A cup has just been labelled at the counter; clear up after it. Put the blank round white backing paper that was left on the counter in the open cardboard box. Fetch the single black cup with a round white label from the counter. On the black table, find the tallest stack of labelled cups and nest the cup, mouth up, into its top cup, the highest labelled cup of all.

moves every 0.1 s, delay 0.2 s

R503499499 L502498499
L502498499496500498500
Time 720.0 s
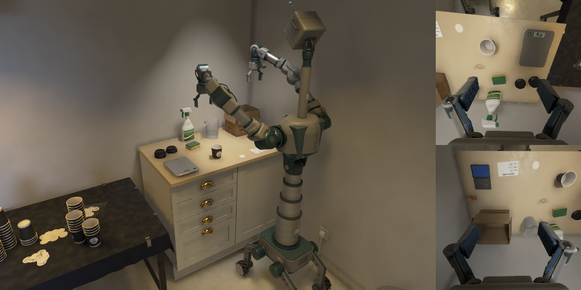C525 R561620770500600499418500443096e623603735 L477641697500600499418500443096e503605624

L503498499490500494500
L503499499485500491500e496509536
L503500499486500491500
L503501498491500494500
R502499498
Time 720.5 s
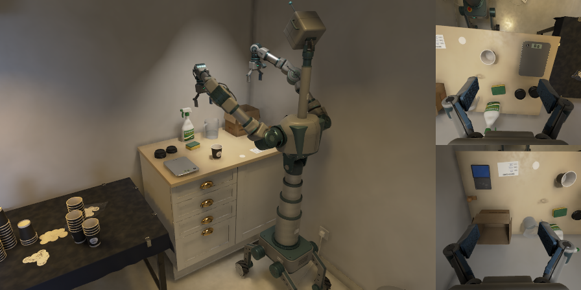C525 R561620770500600499418500443096e623603735 L477641697513597481418500443096e502608635

hold
L502498498500500500500
hold
hold
L502499500
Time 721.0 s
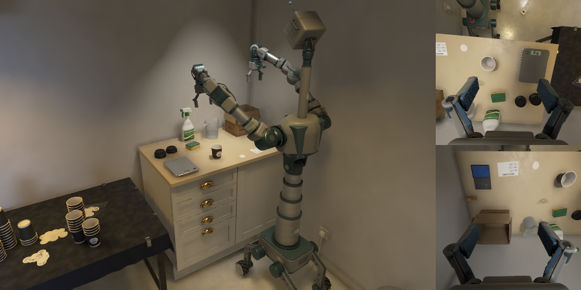C525 R561620770500600499418500443096e623603735 L477641696515597479418500443096e502608636

hold
hold
L504497498
hold
hold
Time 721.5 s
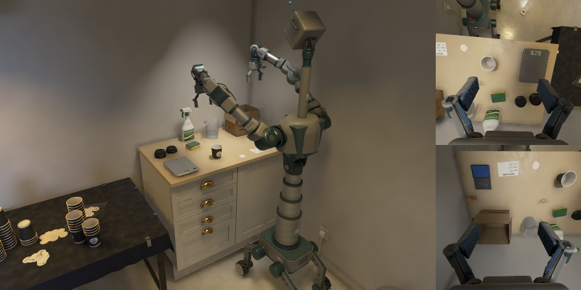C525 R561620770500600499418500443096e623603735 L478641696514597479418500443096e502608636

hold
L502497499
R503500499 L503495499
Re502496503 L503493499e502494504
Re505491504 L502490500e501491504
R502499499e505489504 L503487500e500490504
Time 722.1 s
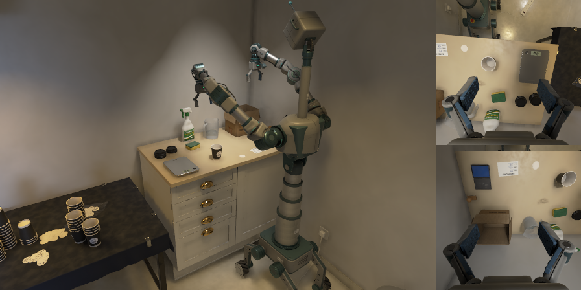C525 R561620770501600499418500443096e624602735 L478640696515597479418500443096e503607636

Re505489505 L503486499e500489504
R502500500e506487505 L502485499e500487503
R502500500e507485505 L501483499e500486504
Re507484506 L502481499e500484504
Re506483506 L503479499e500482503
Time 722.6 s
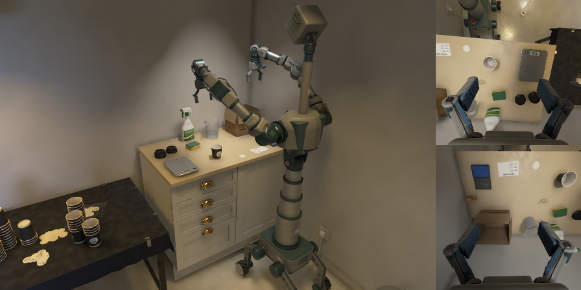C525 R561620770501600499418500443096e630593737 L478633696515597479418500443096e503599636

Re506483506 L503478499e500481504
Re505483506 L502478499e500482504
Re504484506 L501477500e500482504
R502499500e503484506 L502477500e500481504
Re503484506 L502477499e500480504
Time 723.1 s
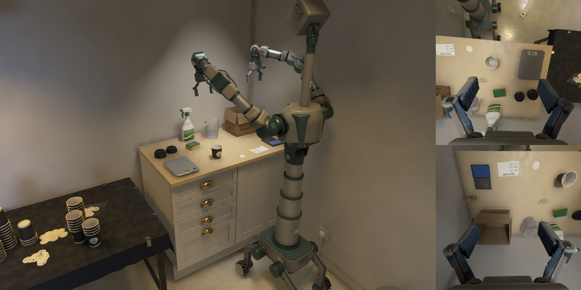C525 R561620770501600499418500443096e634583740 L478621696514597479418500443096e503588636

Re502484506 L502477499e500481503
Re502484506 L503478499e500481503
Re501485506 L503479499e499481502
R502498500e500487505 L502481499e499483502
Re499490504 L502484499e500486503
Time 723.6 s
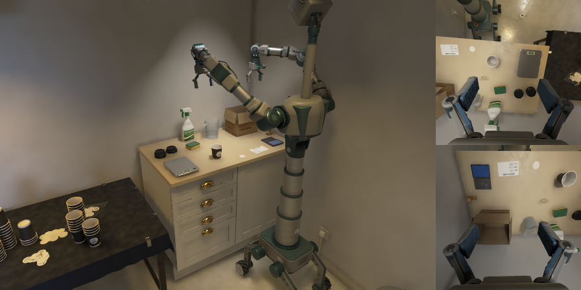C525 R561620770500600499418500443096e637573743 L478609695514597479418500443096e503577636

Re499492504 L502486499e500489503
L502487499501500501500e500491503
Re498496502 L502490499e500494503
R503497499 L502493499500500500500e500496505
hold
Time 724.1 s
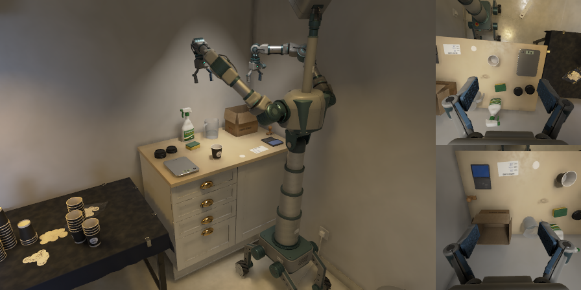C525 R561620770500600499418500443096e638567744 L478603695514597480418500443096e503570635

R502498500
hold
hold
hold
B500500501
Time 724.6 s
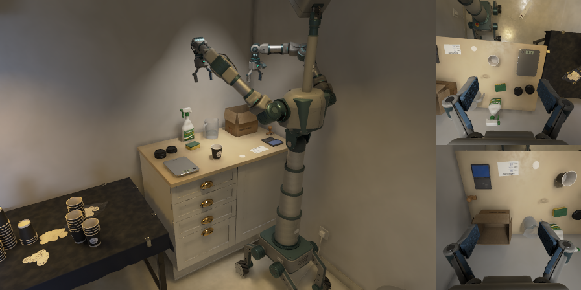C525 R561620770500600499418500443096e638567744 L478603695514597479418500443096e503569635

B500501507
B500503517
B499506529
B499508539
B498509548
R498498495 B498511557
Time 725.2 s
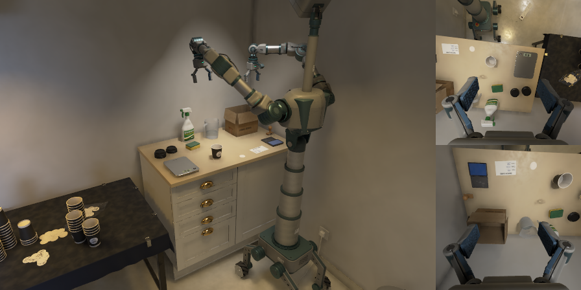C525 R551620765500600499422499437096e629567744 L474602684515597480422499437096e503569625

L499499496 B498512564
B498513570
B497513575
B497514578
B497514578
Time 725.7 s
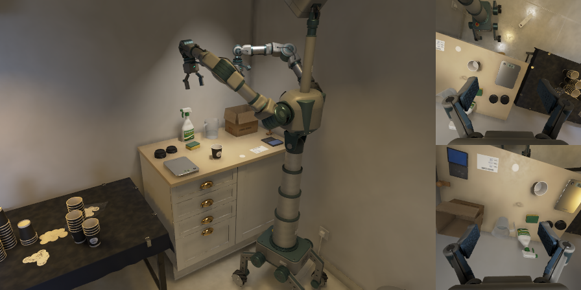C525 R520620739501600499441500420096e601567740 L465603642520597485440500420096e509569592

B497514578
B497514576
B498514572
B498513567
B498511560
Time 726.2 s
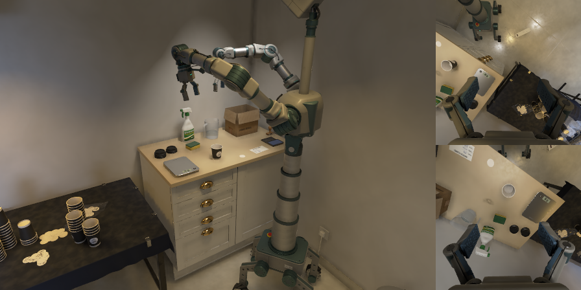C525 R496620705501600500464500407096e571567726 L468603597523597491463500407096e525569558

B498509553
B498508543
B499506533
B500504523
B500502512
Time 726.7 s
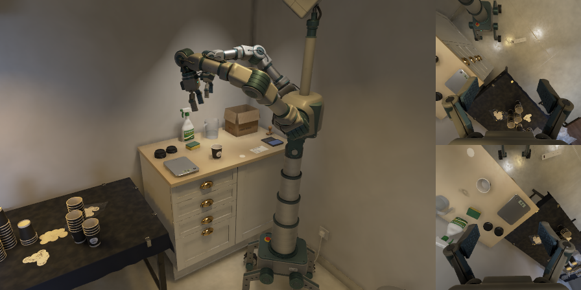C525 R484620676501600500483500401096e555567713 L478603564525597496483500401096e540569540

hold
hold
hold
hold
hold
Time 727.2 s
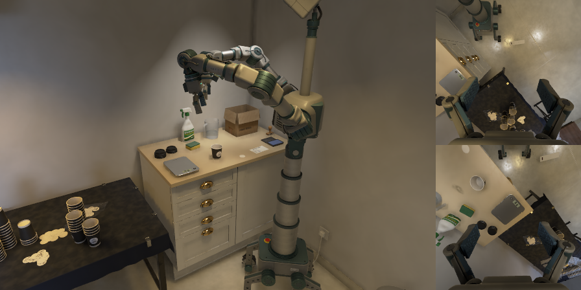C525 R482620672501600500486500401096e553567712 L480602560525597496486500401096e542569538

hold
hold
hold
hold
R503500502
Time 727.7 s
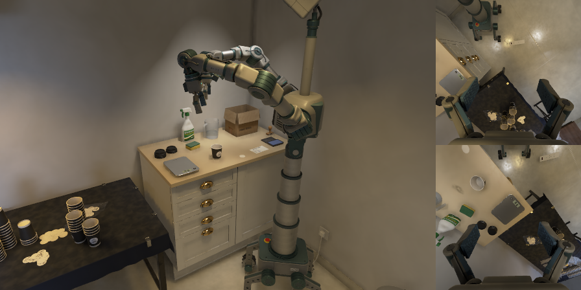C525 R482620672501600500486500401096e553567711 L480603560525597496486500401096e542569538

R506507505500502500500e497506507
R509515508500505500496e497510517
R513526513500508500500e498515527
R518535517500510500495e502514530
R521542519499512500500e504516531
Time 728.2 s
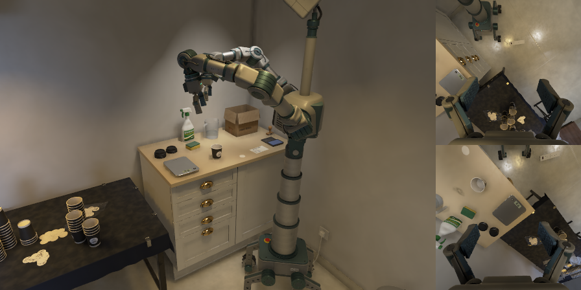C525 R485627674501600500479500402092e553570719 L480603560525597497486500401096e542569538

R522544520499513500496e505518531
R523545520500513500500e503522531
R523545520500513500497e503523529
R522545519500513500500e503525528
R522546519500512500497e503529528
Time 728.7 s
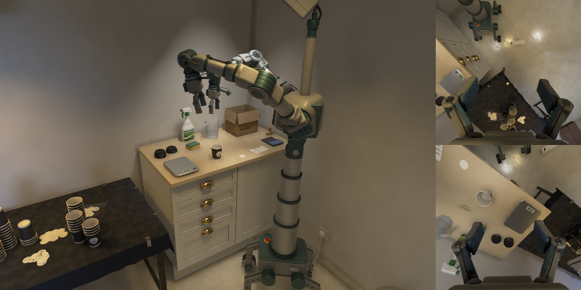C525 R496652685500600500456500410081e556579736 L481602560525597497486500401096e542569538

R522545520500512500500e504533528
R523546520500513500497e506535528
R522545520500513500500e507536526
R522545520500513500496e508538524
R523545519500513500500e510539522
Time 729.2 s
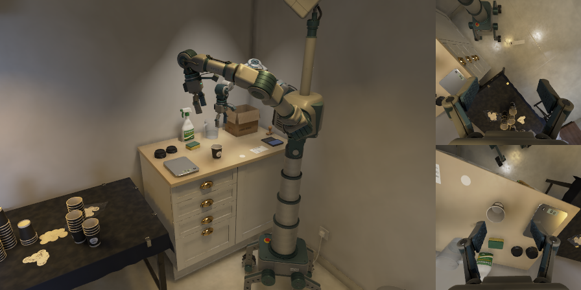C525 R507677696500600500436500423074e559597752 L480602560525597497486500401096e542569538

R523546519500513500497e512537520
R524545519500513500500e515535518
R526543518500513500497e517532516
R526540517500511501500e518531514
R524536516500508501497e517528511
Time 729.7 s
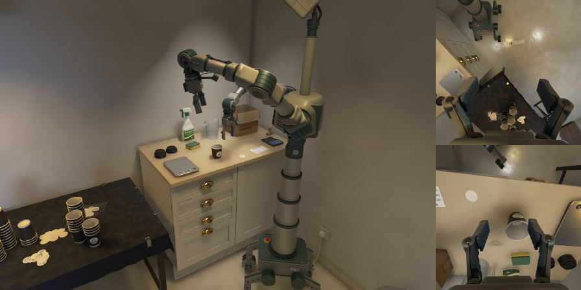C525 R519703707501600500419500442064e567617763 L480603560525597496486500401096e542570538

R524533514e516521509
R525531513e517520509
R525529512500500500500e519521507
R526528512500500500495e521521507
R525526511e520518506
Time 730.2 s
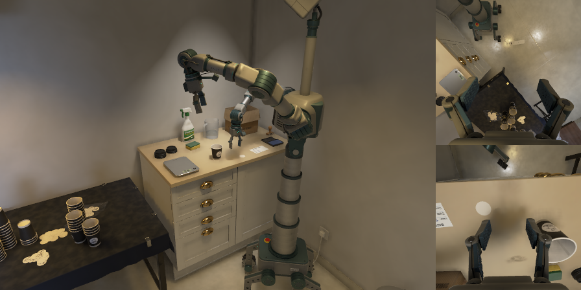C525 R531720714500600500415500448061e577629769 L481602560525597496486500401096e542569538

R524523510e517514504
R518516507
R511509504
R506504502
hold
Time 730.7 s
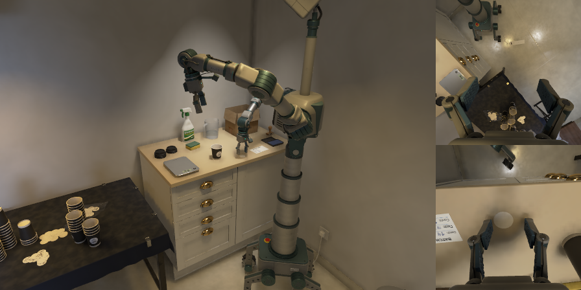C525 R542733720500600500415500448056e586635772 L481602561525597496486500401096e542569538

hold
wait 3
R501498498
R501497498
hold
hold
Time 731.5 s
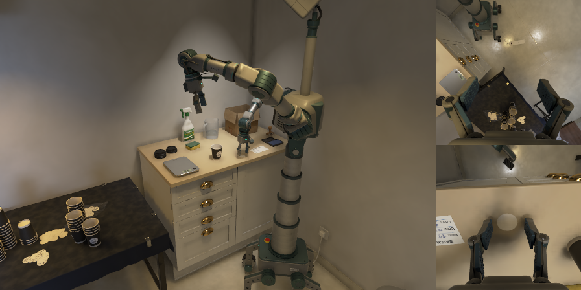C525 R543733720500600500415500448056e586635772 L481602561525597496486500401096e542569538

hold
R500499501500500500479
R500500502
R499501503500500500460
R499502504500499500468
R499501504500499500481
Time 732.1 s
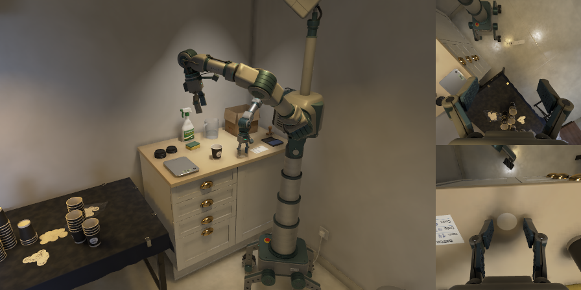C525 R542733721500600500415500448038e586636772 L481602560525597496486500401096e542569538

R500501504
R499501504
R499501504
R499501503
R499501503
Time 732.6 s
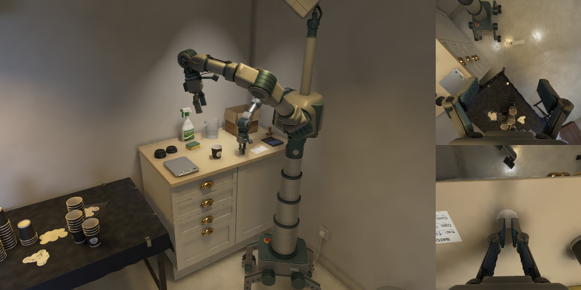C525 R541735723500600500415500447010e587636772 L481602561525597496486500401096e542569538

R499501503
R499500504
R500501503
R500503501
R501504500
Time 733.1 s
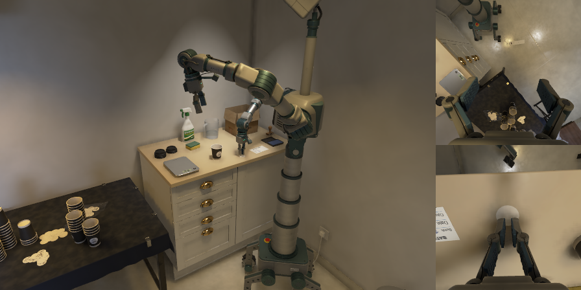C525 R540736726500600500415500447010e587636772 L481602561525597496486500401096e542569538

R501503499
R501503499
R501498499
hold
hold
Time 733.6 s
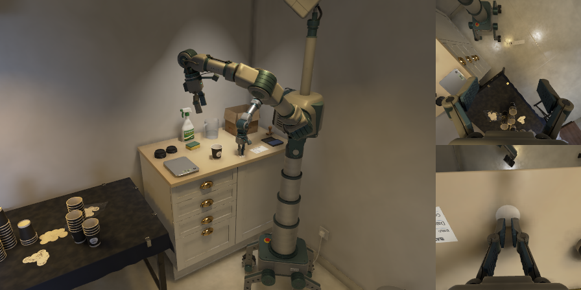C525 R540738726500600500415500447010e586636772 L481602560525597496486500401096e542569538

R501499500
hold
hold
R501499498
R502500497
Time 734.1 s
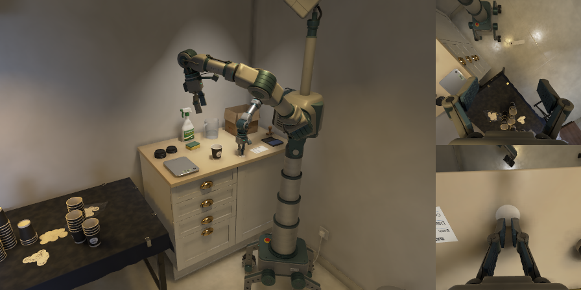C525 R540738726500600500415500447010e586637772 L481602561525597496486500401096e542569538

R504500494
R506500490
R508500488
R509500488
R509500487
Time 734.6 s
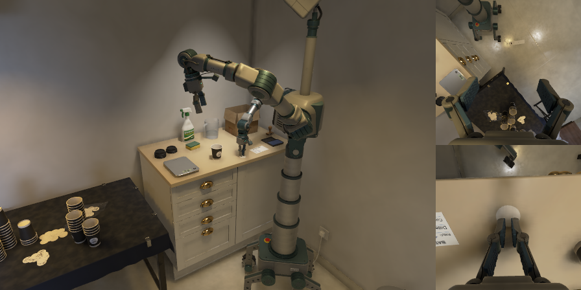C525 R542738722500600500415500447010e585637771 L481602560525597496486500401096e542569538

R508500487
R508500487
R508500487
R508500488
R508500488
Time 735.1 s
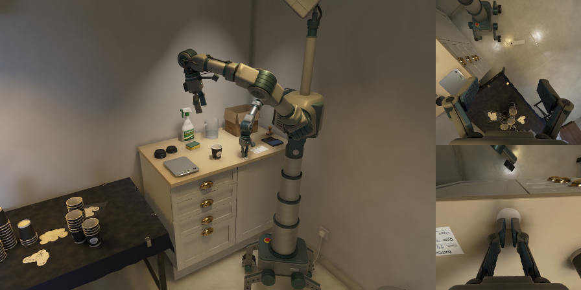C525 R546738715500600500415500447010e584639771 L481602560525597496486500401096e542569538

R507500489
R507500489
R505500491
R504500493
R503500496
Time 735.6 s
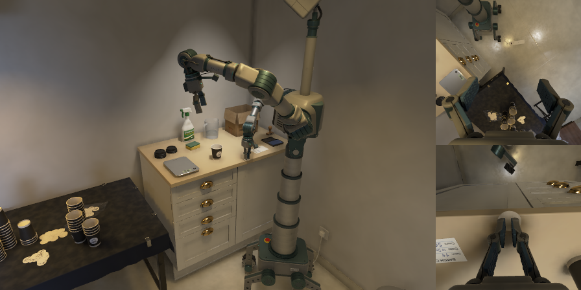C525 R549738711500600500415500447010e582640770 L481602560525597496486500401096e542569538

hold
hold
R502500498
R503500497
hold
hold
